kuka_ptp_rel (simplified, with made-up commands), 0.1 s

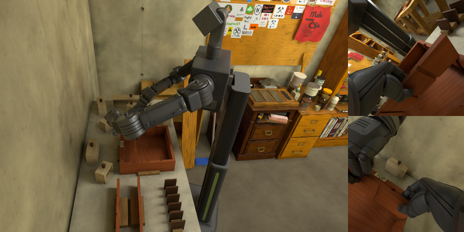R joints 37 27 -73 106 20 -62 58, 438 25 146, -9 17 -98, 93 37 -2, 7, tips 14 26 105, 22 46 106, 6 46 105, -9 36 47, -18 35 43. L joints 69 40 -104 88 117 -72 -125, 385 140 142, 0 -17 -99, 93 36 -7, 7, tips 13 -27 104, 20 -46 106, 5 -46 105, -8 -36 47, -18 -35 43. Torso joints 940. Base. Camera 43 1064 1068, 12 -78 -61, -97 -21 9

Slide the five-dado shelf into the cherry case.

R: PTP_REL {A1 -0.24, A2 -0.10, A3 -0.04, A4 -0.16, A5 -0.39, A6 -0.01, A7 0.27}
R: GRIP(0.0)
L: PTP_REL {A1 0.26, A2 -0.17, A3 -0.67, A4 -0.14, A5 0.35, A6 0.43, A7 -0.27}
L: GRIP(0.0)
SET_torso({t1 0.9})
